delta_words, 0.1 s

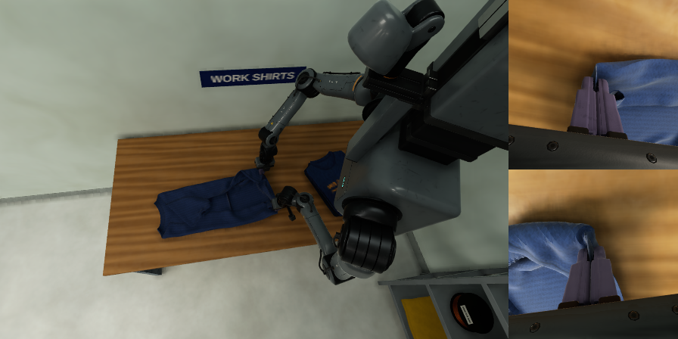R 137 1196 582, -5 100 -7, 97 7 25, 5. L 213 1194 372, -8 100 4, -97 -7 -25, 4. Base. Camera 1271, 7 89 44, 100 -8 0

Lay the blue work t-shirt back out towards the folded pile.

R right 11 down 16 away 1 tipaway 1 tipleft 2 close 1 L right 11 down 18 away 3 tipnear 2 tipleft 1 close 1 B500500500
